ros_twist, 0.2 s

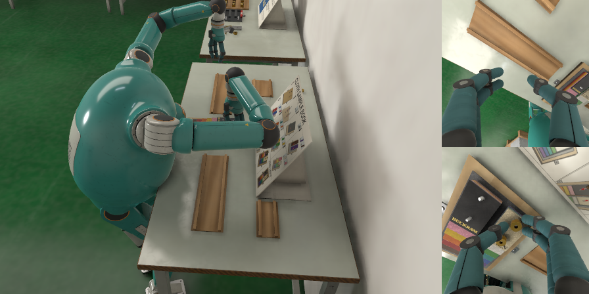R 392 9 911, 0 -1 -100, 33 -94 0, 22, tips 0 -20 146, 12 19 146, -12 19 146. L 450 380 1042, 0 0 -100, 13 -99 0, 40, tips 0 29 145, 12 -28 146, -12 -28 146. Base. Camera -58 -1113 1813, 26 72 -64, 94 -33 1

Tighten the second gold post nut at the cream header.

right_twist: {linear: {x: 0.000, y: 0.000, z: 0.000}, angular: {x: 0.00, y: 0.00, z: 0.00}}
right_gripper: {position: 0.023}
right_thumb: {thumb_x: 0.000, thumb_y: 0.000, thumb_z: 0.000}
right_index: {index_x: 0.000, index_y: 0.000, index_z: 0.000}
right_middle: {middle_x: 0.000, middle_y: 0.008, middle_z: 0.000}
left_twist: {linear: {x: 0.000, y: 0.000, z: 0.000}, angular: {x: 0.00, y: 0.00, z: 0.00}}
left_gripper: {position: 0.040}
left_thumb: {thumb_x: 0.000, thumb_y: 0.000, thumb_z: 0.000}
left_index: {index_x: 0.000, index_y: 0.000, index_z: 0.000}
left_middle: {middle_x: 0.000, middle_y: 0.000, middle_z: 0.000}
cmd_vel: {linear: {x: 0.000, y: 0.000}, angular: {z: 0.00}}
